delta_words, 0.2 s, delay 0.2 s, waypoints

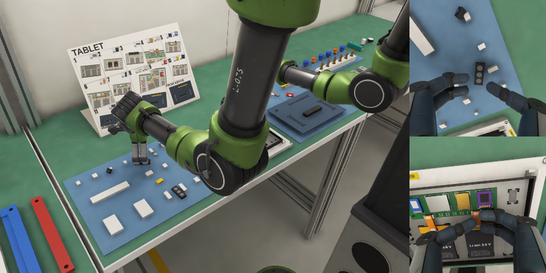R 137 701 878, 0 100 0, 80 0 60, 3, tips 0 -10 129, 12 10 131, -12 10 131. L -176 694 737, 0 100 0, -6 0 100, 26, tips 0 22 129, 12 -21 131, -12 -21 131. Base. Camera 722, 1 64 77, 100 -2 0

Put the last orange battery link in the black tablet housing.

R up 5 tipaway 0 close 3t500500500i500500500m500500500 L right 1 down 14 close 4t500498500i500503499m500503499 B501500500
